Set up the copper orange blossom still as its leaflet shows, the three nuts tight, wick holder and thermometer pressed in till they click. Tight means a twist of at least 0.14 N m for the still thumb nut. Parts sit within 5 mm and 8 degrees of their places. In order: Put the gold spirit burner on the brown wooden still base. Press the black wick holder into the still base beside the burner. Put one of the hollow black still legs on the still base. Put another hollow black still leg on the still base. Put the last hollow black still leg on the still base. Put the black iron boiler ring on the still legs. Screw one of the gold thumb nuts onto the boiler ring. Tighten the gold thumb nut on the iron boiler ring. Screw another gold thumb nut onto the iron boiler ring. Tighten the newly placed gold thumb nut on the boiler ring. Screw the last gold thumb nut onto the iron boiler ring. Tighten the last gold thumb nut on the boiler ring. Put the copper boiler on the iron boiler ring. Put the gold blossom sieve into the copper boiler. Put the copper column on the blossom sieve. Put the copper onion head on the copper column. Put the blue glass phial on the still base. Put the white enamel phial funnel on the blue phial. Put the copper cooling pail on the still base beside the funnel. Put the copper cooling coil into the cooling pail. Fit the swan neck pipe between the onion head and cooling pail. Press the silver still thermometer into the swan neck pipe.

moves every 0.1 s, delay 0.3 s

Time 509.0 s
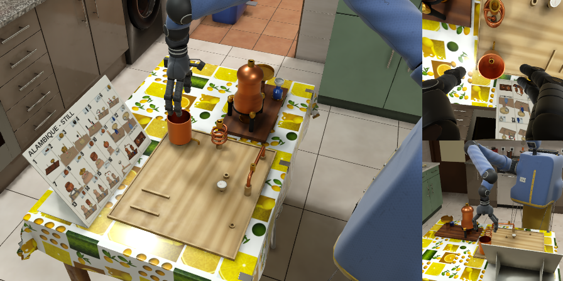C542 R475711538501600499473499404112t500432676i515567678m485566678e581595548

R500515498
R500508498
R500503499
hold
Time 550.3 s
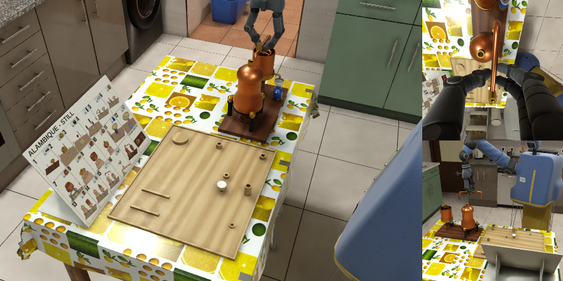C542 R544669559497599490593499464006t500488676i515516677m485516677e657567562

R501499532e495503502
R501500525
R501502515
R501505507
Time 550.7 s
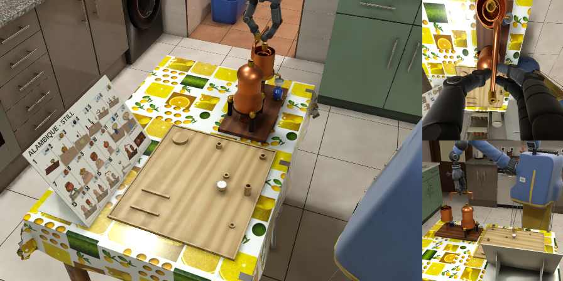C542 R545669578497599490593499464006t500488676i515516677m485516677e656568562

R500507503
R500508500
R500507499
R500504498
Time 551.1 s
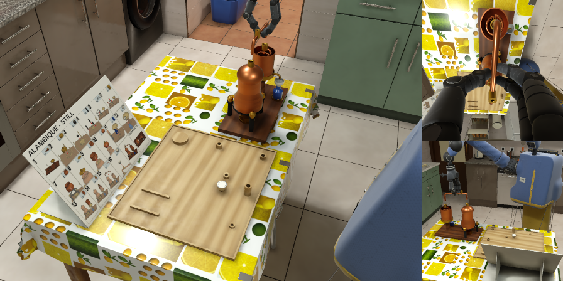C542 R545671586497600491593499464006t500488676i515516677m485516677e655569563

hold
hold
hold
Rt500518492m500484493
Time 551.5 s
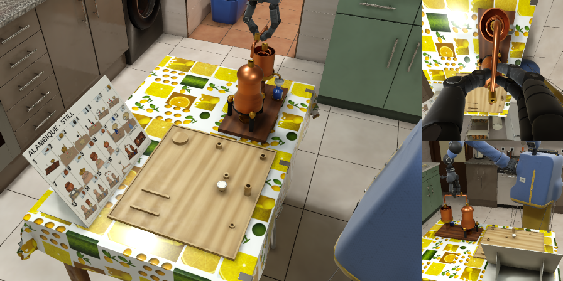C542 R545675587497600491593500464006t500488676i515516677m485516677e654571565

hold
R499500499
R499502499499500499500
R499503499499500498500
R499503499499500497500
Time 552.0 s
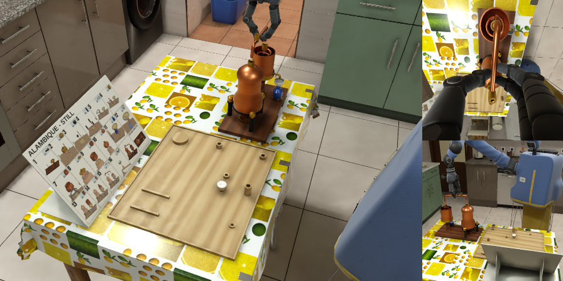C542 R545675587497600491593500464006t500488676i515516677m485516677e655571565

R499502498499500497500
R498502498499500498500
hold
hold
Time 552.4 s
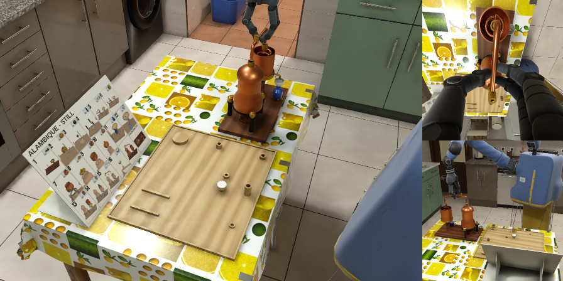C542 R545677587500599490593497464006t500488676i515516677m485516677e651571565

hold
hold
R500499498
R501501498500499500500
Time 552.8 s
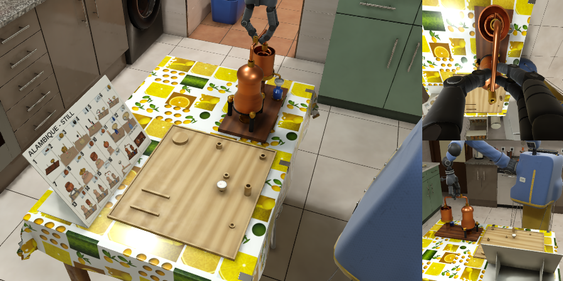C542 R545678587501599489593495464006t500488676i515516677m485516677e649572565

R501502499
R500502499
R500502498
R500502498
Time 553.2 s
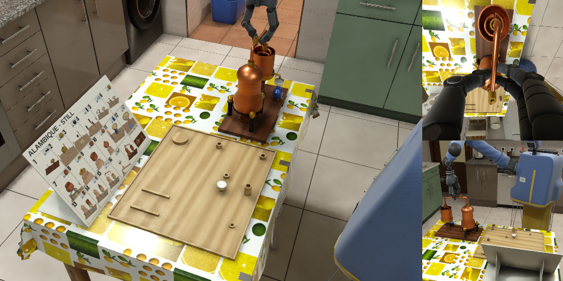C542 R545678587501599489593495465006t500488676i515516677m485516677e649572565

R500502498
R500502498
R500502498
R500502499
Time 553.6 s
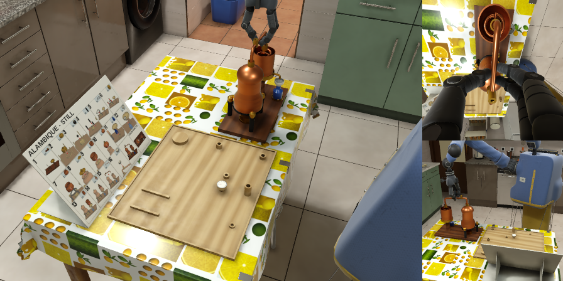C542 R545680587501599489593495465006t500488676i515516677m485515677e649573565

R500502499
R500502499
hold
hold
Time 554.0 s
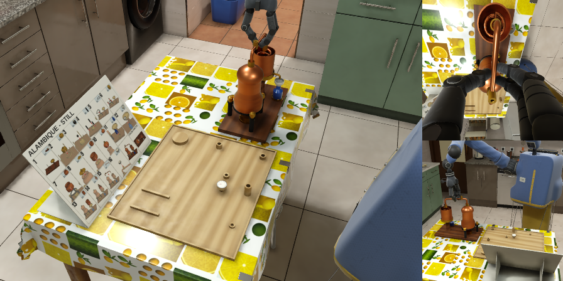C542 R545682587501599489593495465006t500488676i515516677m485515677e649574566

R500501498
R500502498
hold
R501502499
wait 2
Rt500513494i500488496m500488495
Rt500505498i500496499m500496499
Rt500499500i500501500m500501500
R500502498t500498500i500502500m500502500
R500501498t500497500i500503500m500503500
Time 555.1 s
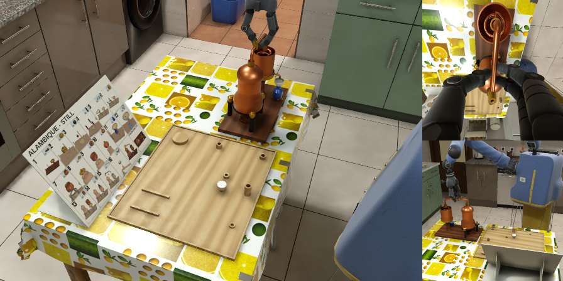C542 R545682587501599489593495465006t500487676i515516677m485516677e649574566

Rt500496500i500504500m500504500
Rt500486500i500512500m500512500
Rt500482501i500515501m500515501
Ri500511501m500511501
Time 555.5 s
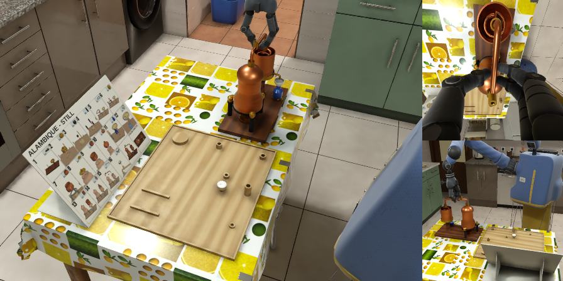C542 R545683587502599488593494465010t500485676i515518677m485518677e649575567

Rt500493500
hold
hold
hold
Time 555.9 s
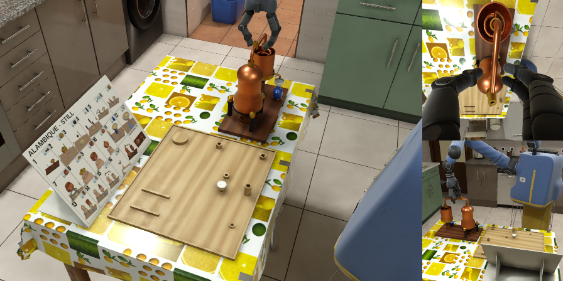C542 R545683587501599489593495465040t500468677i515531678m485531678e649575567

hold
R500495499
R500491499
R499486498e496494495
R499481497e496491493
R500474497
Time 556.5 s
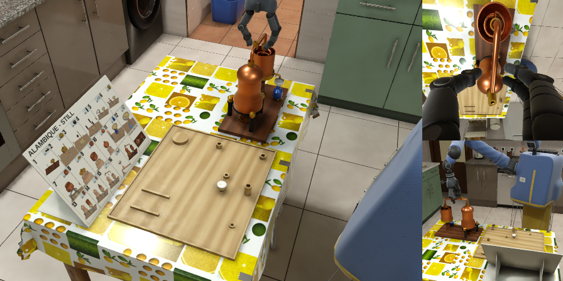C542 R545683587501599488593495465044t500466677i515533678m485532678e649574566

R501471498
R501473494
R499476489500502499500
R497484477501508499500
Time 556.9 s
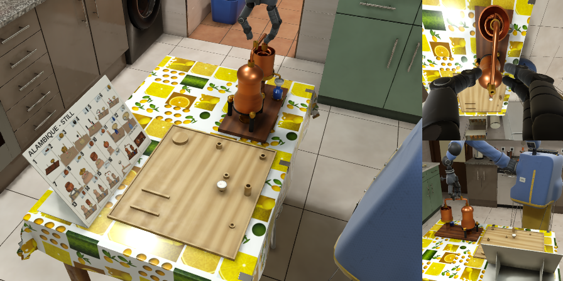C542 R545675587501599489593495465044t500466677i515533678m485532678e649570563

R495493465503512499500
R495498457503514499500e505500500
R494499453503516500500e503500500
R494500452503516500500e501501501
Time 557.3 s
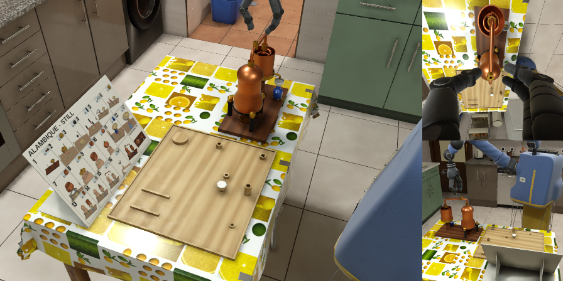C542 R544666584501599489592494462044t500466677i515533678m485532678e650566560

R495500452502516500500e497499499
R494502452502516499500e494489490
R494504454502515499500e490489489
R493506456502515500500e488497496
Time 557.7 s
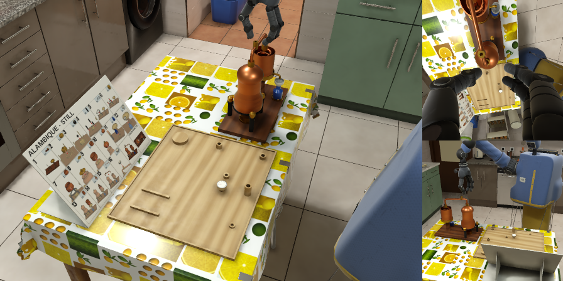C542 R542665563500600495579497439044t500466677i515533678m485532678e652565560

R493509461502516500500e486503501
R491514463500516500500e482507503
R488518463499516500500
R488520465499516500500
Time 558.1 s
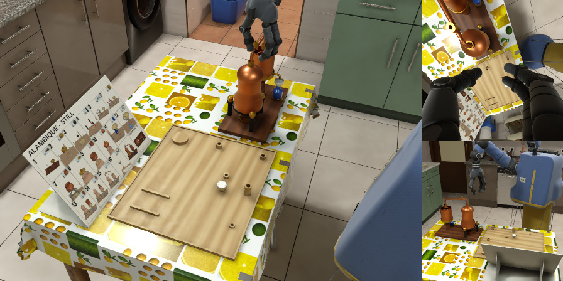C542 R539668543500600499562500422044t500466677i515533678m485532678e647561555

R488522466500516500500
R488522469500515500500
R487522471499515501500e475513503
R487524471499516501500e474514502
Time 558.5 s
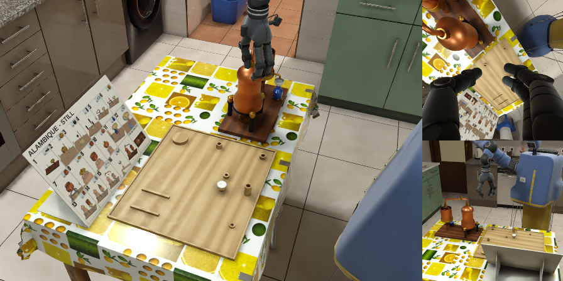C542 R534676527500600500541500409044t500466677i515533678m485532678e637564556

R487524471500516501500e473516502
R487525471499516500500e471518501
R486525471499516500500
R486524470500516501500
